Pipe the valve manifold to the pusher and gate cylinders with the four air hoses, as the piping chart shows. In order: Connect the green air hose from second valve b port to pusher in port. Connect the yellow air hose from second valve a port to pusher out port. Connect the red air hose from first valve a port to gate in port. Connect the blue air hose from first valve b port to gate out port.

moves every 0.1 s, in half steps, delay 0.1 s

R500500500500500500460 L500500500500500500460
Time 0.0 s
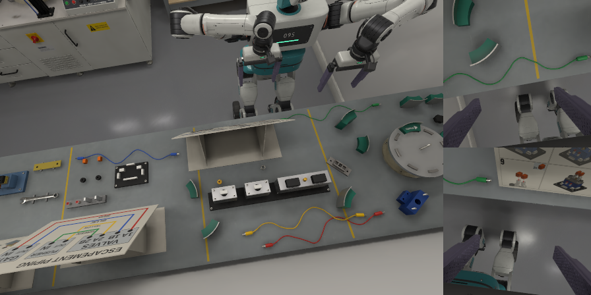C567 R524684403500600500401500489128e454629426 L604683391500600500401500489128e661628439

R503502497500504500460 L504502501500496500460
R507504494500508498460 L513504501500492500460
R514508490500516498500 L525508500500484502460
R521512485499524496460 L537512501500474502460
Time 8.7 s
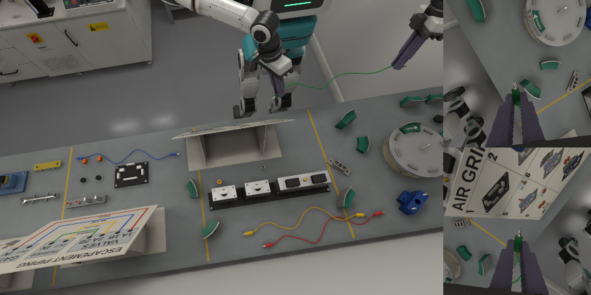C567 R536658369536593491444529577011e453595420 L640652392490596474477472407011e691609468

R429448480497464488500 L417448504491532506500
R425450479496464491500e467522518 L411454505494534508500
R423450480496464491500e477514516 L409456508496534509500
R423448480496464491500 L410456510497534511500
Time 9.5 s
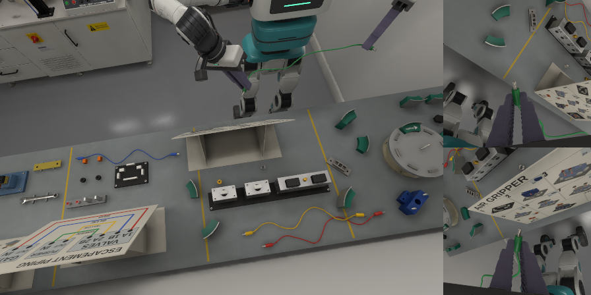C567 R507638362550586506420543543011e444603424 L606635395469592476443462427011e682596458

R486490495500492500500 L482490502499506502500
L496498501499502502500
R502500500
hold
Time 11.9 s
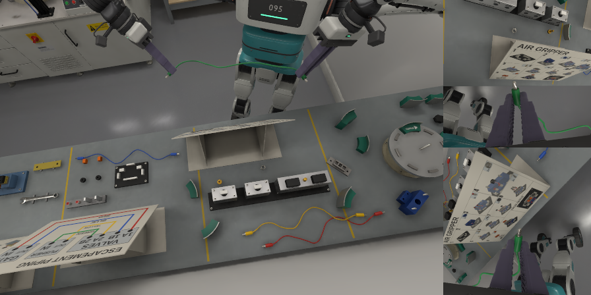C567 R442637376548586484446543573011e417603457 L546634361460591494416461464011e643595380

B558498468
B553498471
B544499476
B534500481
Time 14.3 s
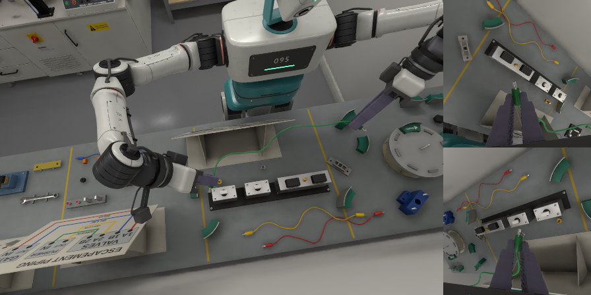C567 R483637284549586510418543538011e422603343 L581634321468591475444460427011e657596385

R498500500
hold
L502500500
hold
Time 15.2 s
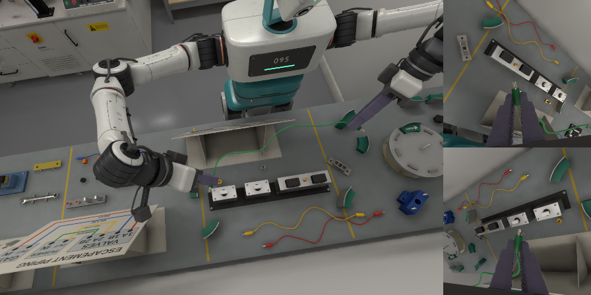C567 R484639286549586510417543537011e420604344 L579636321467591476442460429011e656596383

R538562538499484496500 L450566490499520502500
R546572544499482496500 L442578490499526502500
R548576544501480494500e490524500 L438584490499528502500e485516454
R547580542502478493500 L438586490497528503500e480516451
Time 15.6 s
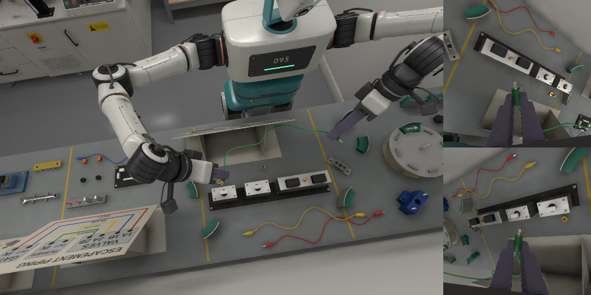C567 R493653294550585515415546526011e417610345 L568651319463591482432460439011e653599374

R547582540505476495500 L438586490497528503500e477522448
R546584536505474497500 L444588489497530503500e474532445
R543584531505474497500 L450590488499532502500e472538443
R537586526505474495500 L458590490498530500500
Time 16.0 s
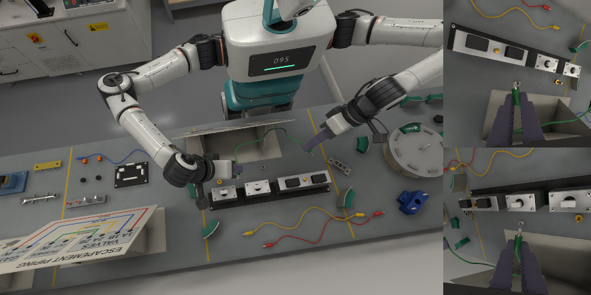C567 R503671303549583528413548511011e421615339 L555670317458590489420458457011e647606361

R529586520503476495500 L465590490498528499500
R522582513495484495500 L473586490498524499500
R515576511486492495500 L479580489498518499500
R508572508481498497500e484518510 L484572492496514501500e479534474
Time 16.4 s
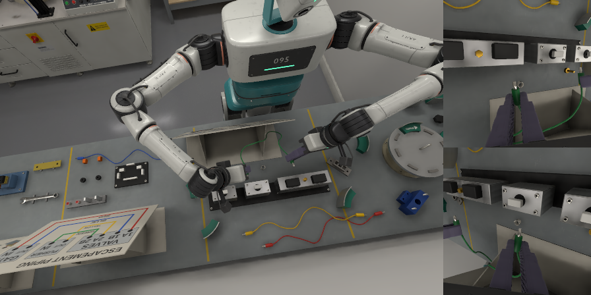C567 R510692307547581534414551496011e424623334 L547692315457590498412458476011e640616352

R505568505478502495500e479514515 L486568493496512501500e483530480
R505564505478504495500 L490564494498510500500
R505558505480504495500 L490558494498510500500
R503544503484504496500 L493544496498508500500
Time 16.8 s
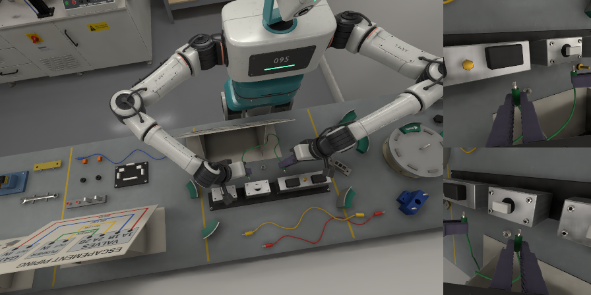C567 R511707308551584519416553489011e420627338 L544706313457590500411457485011e637623347

R500528502489502498500 L495530497
R500514500 L498514500
hold
hold
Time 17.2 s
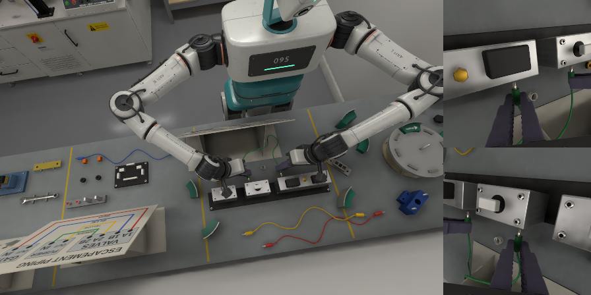C567 R512710308551584515416553487011e419628339 L544710313457590500411457486011e636626346

L500500500500502500500
hold
hold
R500498500 L500500498
R500498498500502500500 L499500496
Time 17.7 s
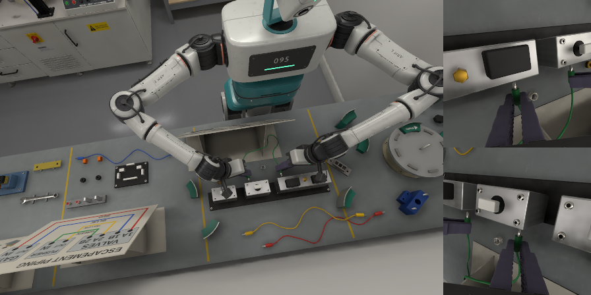C567 R511710308551585515416553487011e419628339 L544711313457590501411457487011e636626346

R499498496 L499500496
R499498494 L499500494
R500498490 L500500492
R501500487 L502500489
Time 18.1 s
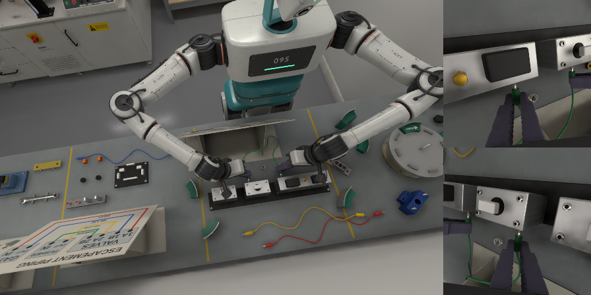C567 R511710307551584515416553488011e419628338 L544711312457590501411457487011e635626346

R503500487 L503500487
R502500485 L502500485
R503500481 L503500479
R505500472 L503500470
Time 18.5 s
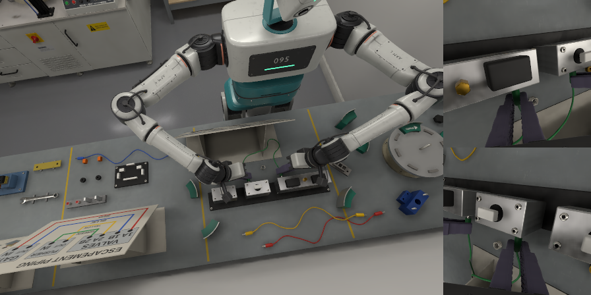C567 R512710304551585516416553488011e421629337 L544711309457590502410457487011e634627345

R506500468 L504500466
R506500468 L504500464
R506500468 L504500466494498499500
hold
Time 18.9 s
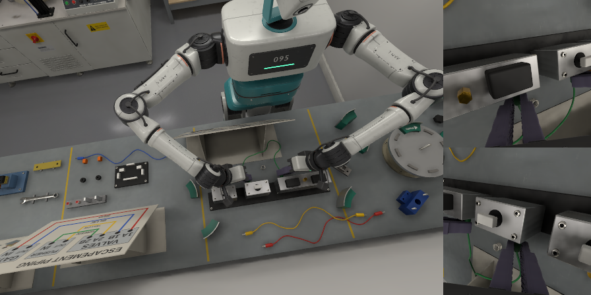C567 R512710302551585517416553488011e423629335 L545711307457590504410458487012e633628345

hold
R504500484 L500500482
R502500491e490494509 L500500490
R502500500e492490508 L498498499
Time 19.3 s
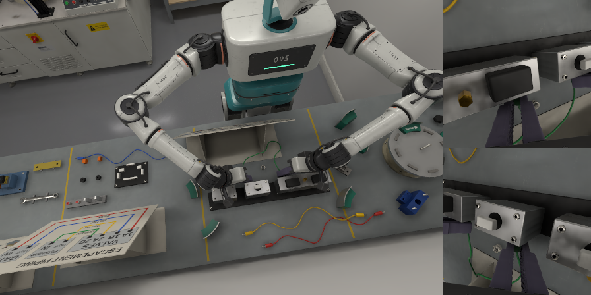C567 R512710302551585516416553488011e422629336 L545711307457590502410458487011e634628345

R501500506 L497498505e503488503
R499498506
R499498506 L497498505
hold
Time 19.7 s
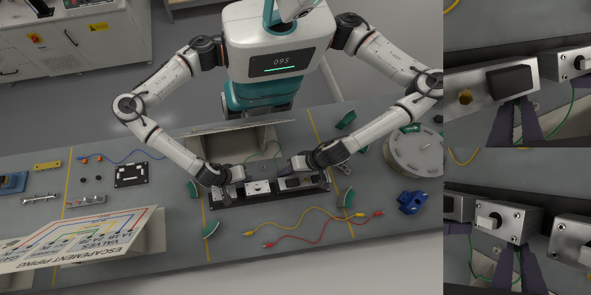C567 R512710302551585514416553488011e421628336 L545711307457590500410458487011e634626345

hold
R500498502 L498498500
R501498498502500500512 L499498496500502502512
hold
R501500498500500498500 L499498496
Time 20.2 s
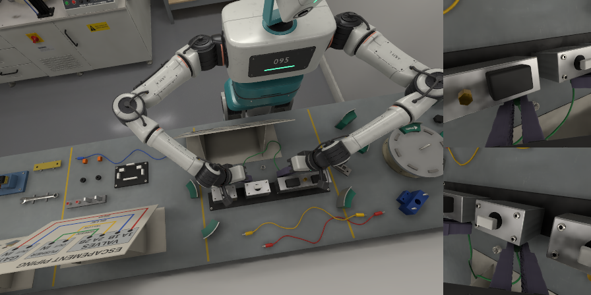C567 R512710302551585515416553489011e422628336 L545711307457590501410457487011e634627345

hold
hold
hold
R498498499 L502500500
R494492499 L504492501
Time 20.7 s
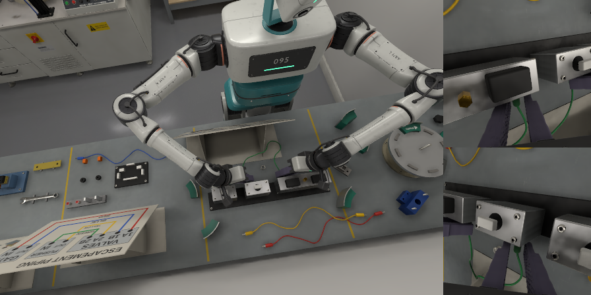C567 R512710302552584515416554488023e421628336 L544710307457590501411457488023e634627345

R487482499 L509480504
R479468499500500502500 L517466504500498498500
R475458498502504501527 L524454504501494498527
R476456496507510504500 L528454504504488499500
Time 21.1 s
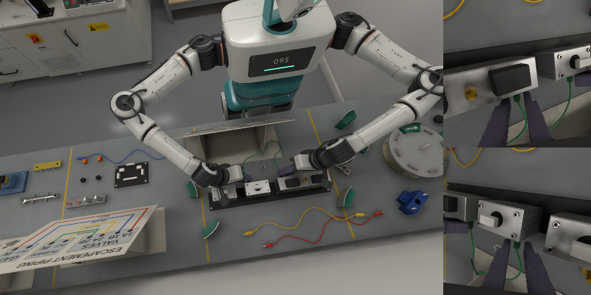C567 R509704301552584514416553489023e418626339 L547705307457590500410458486023e637623348

R480462493512516507500 L533460500506482499500
R485468489515522509500 L536470497507474496500
R487474489517528510500 L536476495509470494500
R489476488519530512500 L536478495509468494500
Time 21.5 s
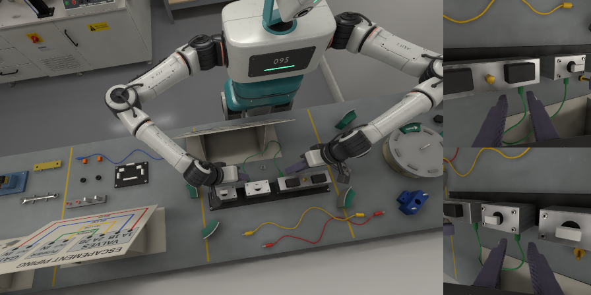C567 R504696299549586515413548509050e418623340 L556696307460592497414461467050e642618352

R490476486519528512500e514476490 L537478493509468494500e513470518
R492478483517528512500 L541480490509468494500
R496482483515530511500 L542482488509466494500
R499490478511532510500 L547486480509466494500
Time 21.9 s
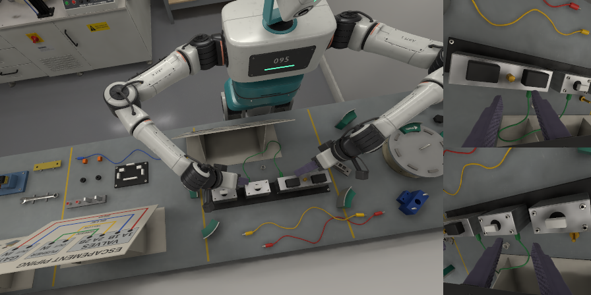C567 R502691296545588516413538532050e421618338 L563692305465593494422467447050e644612356

R501496471507532511500 L551490473509466494500
R504500466505534511500 L554494470508466492500
R504500464503534512500 L556496468506466492500
R504502464503534512500 L557494465506466492500
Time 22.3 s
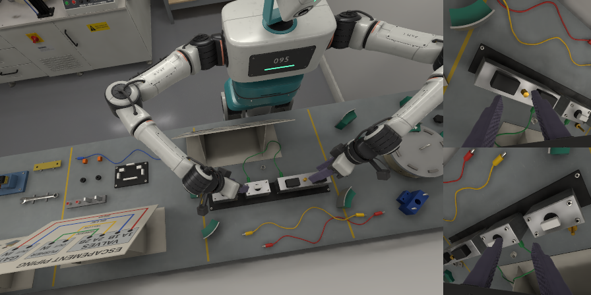C567 R503691290541590510422529555050e424615336 L574690300472596491437475426050e646611358

R504502466503534512500e524478488 L557494465506466492500
R504502464503534512500e526476488 L556494468506466492500e494484499
R504500464502534510500e526480488 L556494470506466492500
R504502466502534510500 L556494468506466492500
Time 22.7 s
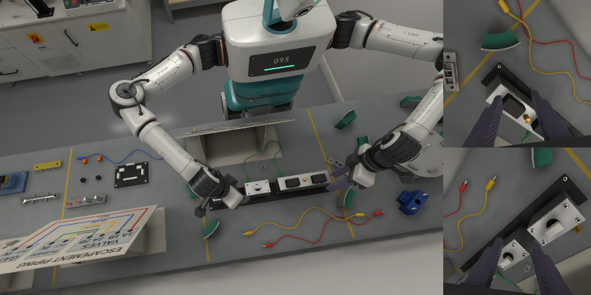C567 R503691282535594503437521575050e430611333 L587689292480597490458482411050e645608358

R504504464501534512500 L555498466508466492500
R509510454501534514500 L558506461506468492500
R513518443501534514500 L561516456504472493500
R516532432499532513500 L562532450503474495500
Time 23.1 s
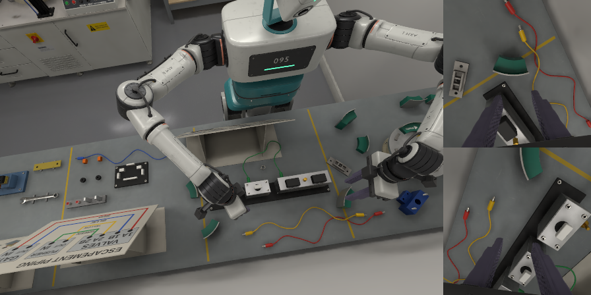C567 R505692273526597497457515589050e440609328 L600689284487599491481488403050e642609355

R520540423495530514500 L561546446501478498500
R521544425495528514500 L555554445499482496500
R521542433495524514500 L548556451501486496500
R513532452494518510500 L533548465501492496500
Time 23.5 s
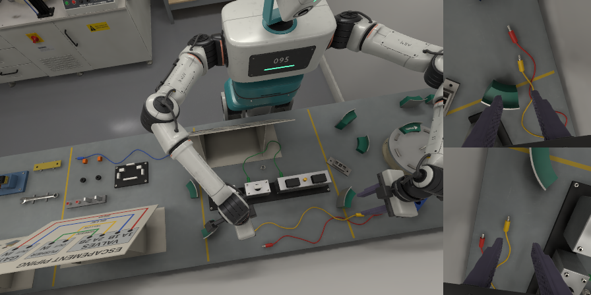C567 R510702255513599490478512597050e458614320 L614701271492599491498491400050e637618348

R507522471496512507500e531524490 L520534479500496498500
R503510487 L508516490498498499500
hold
hold
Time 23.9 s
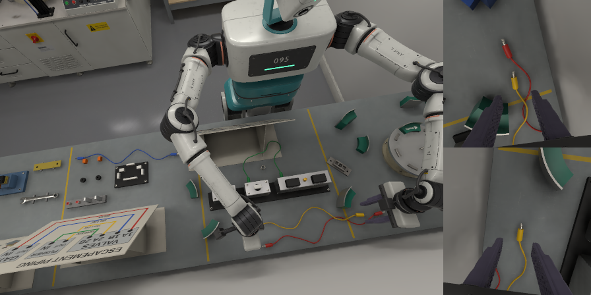C567 R511705251509599488483513598050e462618318 L616705268493599491500491400050e635621346

hold
R500502500500500500477 L502502500500500500475
R502506500500498500500 L504504499
R504510499 L504508499
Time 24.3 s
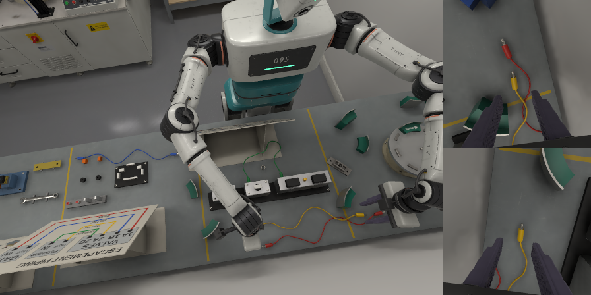C567 R511706251509599488483513598049e462618318 L617706268493599491500491400042e635622346

R506512499500496500500 L504512499500502500500
R504516501 L502518500
R502522501 L502524500
R500536502500498500500 L504536501
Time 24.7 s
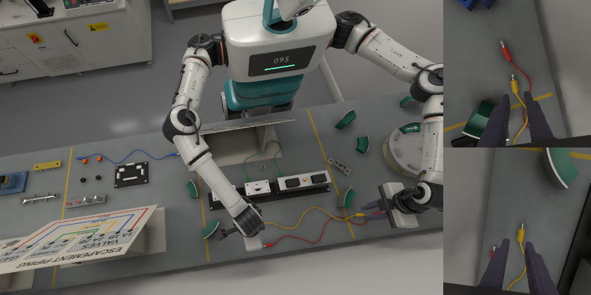C567 R512709251509599488481513597027e463620318 L617709268493599491499491400025e634624346

R500546502 L504546501
R500546500 L500548502
R502540500 L498540499
R502530500 L498528499
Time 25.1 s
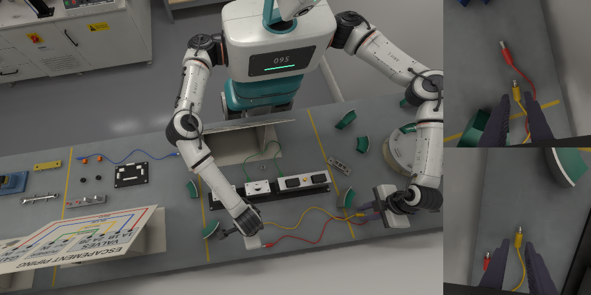C567 R512719252509599488480513597027e465626317 L618719268493599491499491400025e634629345

R501518498 L500518498
R500510498 L500508500
L500506500
hold
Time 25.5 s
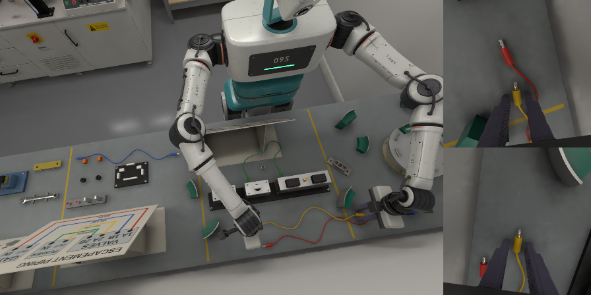C567 R512721251509599488480513597027e466628317 L618721268493599491499491400026e633631344

R500506500500500500473 L500506500500500500474
hold
hold
hold
hold
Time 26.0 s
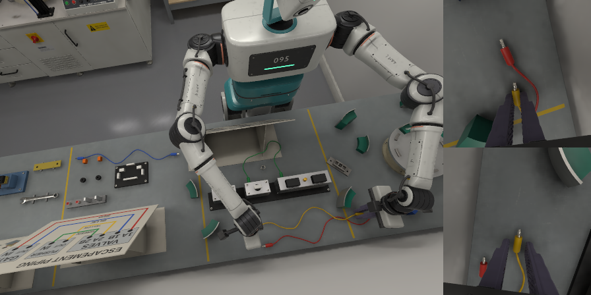C567 R512721252509599488480513597012e466628317 L618721268493599491499491400011e633631344

hold
hold
hold
R500492498 L500494498
R500480498500500498500 L500480498e500480502
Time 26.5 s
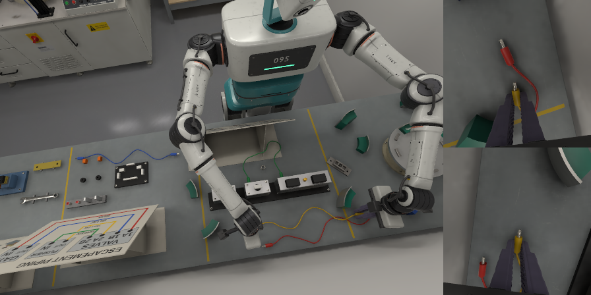C567 R512721252509599488480513597011e465627317 L618721268493599491499491400011e633630344

R500460500500498498500 L500454502500502500500
R499444506499494496500 L499432504500504502500
R497438511501486494500 L496418509501508504500
R494442516502478491500 L493408514499512506500
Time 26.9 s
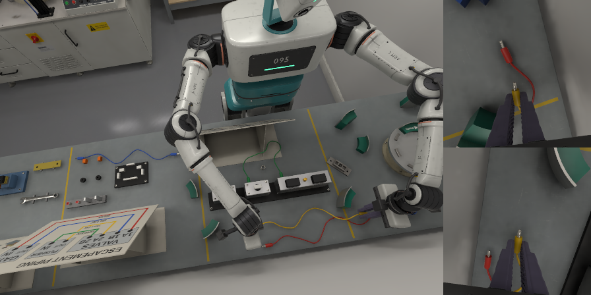C567 R512710252513598488475515596011e460621318 L617708269491599491495491401011e636622347

R493444520503472487500 L492400518499514506500
R492446525502468485500e454482513 L493398522499516506500
R492446525502466485500e457482517 L493396522499518506500
R492446525502466485500 L493396522502518508500
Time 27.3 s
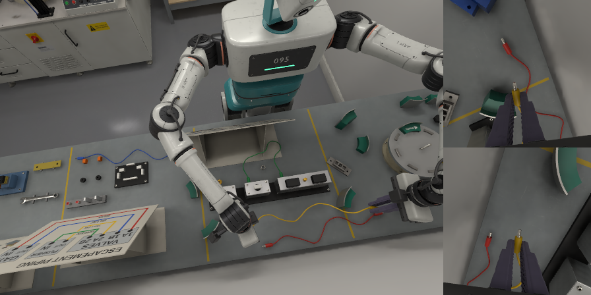C567 R510698257525597494455518588011e450617321 L616685273486599491484489402011e641612353

R490446525502468485500 L491398523502518508500
R490448527502468485500 L487402524499518506500e500460518
R493454537504468484500 L479414530498520507500
R493462549504466484500 L467430541498522507500
